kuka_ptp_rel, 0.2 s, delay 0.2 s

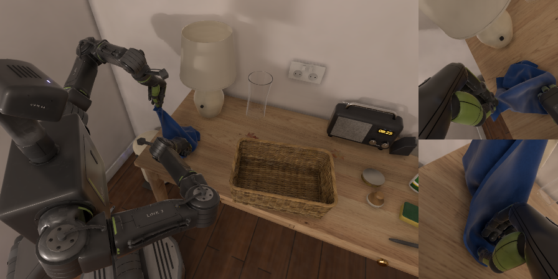R joints 76 -2 -101 99 -145 62 -111, 369 196 16, 6 6 -100, 67 73 8, 18, tips 16 32 122, 21 64 125, 4 65 124, -13 61 122, -28 63 110. L joints 119 69 -92 133 91 -108 105, 343 287 241, -15 -15 -98, -70 -68 22, 0, tips 14 -42 123, 21 -46 124, 2 -49 126, -13 -47 121, -28 -49 109. Torso joints 331. Camera 263 -506 863, 23 64 -73, 93 -36 -3

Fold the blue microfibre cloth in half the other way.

R: PTP_REL {A1 -1.15, A2 -0.29, A3 1.40, A4 -1.20, A5 1.63, A6 0.92, A7 -2.59}
R: GRIP(5.4)
R: SET_thumb({thumb_x 0.0, thumb_y 6.9, thumb_z -1.6})
R: SET_index({index_x 0.0, index_y -3.8, index_z -0.5})
R: SET_middle({middle_x 0.0, middle_y -3.0, middle_z 0.0})
R: SET_ring({ring_x 0.0, ring_y -1.2, ring_z 0.0})
R: SET_little({little_x 0.0, little_y -1.2, little_z 0.0})
L: PTP_REL {A1 -0.04, A2 0.02, A3 -0.03, A4 -0.01, A5 -0.05, A6 0.04, A7 -0.03}
